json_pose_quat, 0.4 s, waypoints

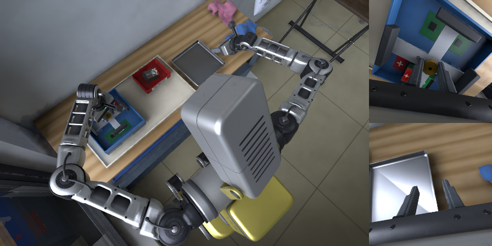R 524 -444 892, 64 5 -77, 9 -100 1, 48. L 534 194 908, -1 -1 -100, -37 93 0, 27. Base. Camera 112 178 1746, 22 -25 -94, -63 -78 6
{"right": {"position": [0.524, -0.444, 0.892], "rotation": [0.012, -0.939, -0.042, -0.342], "gripper": 0.048}, "left": {"position": [0.534, 0.194, 0.908], "rotation": [0.003, 0.188, -0.982, 0.003], "gripper": 0.027}, "base": [0.000, 0.000, 0.000]}

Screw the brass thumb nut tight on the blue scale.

{"right": {"position": [0.525, -0.443, 0.892]}, "left": {"position": [0.535, 0.197, 0.907], "rotation": [-0.001, -0.200, -0.980, 0.003], "gripper": 0.000}}
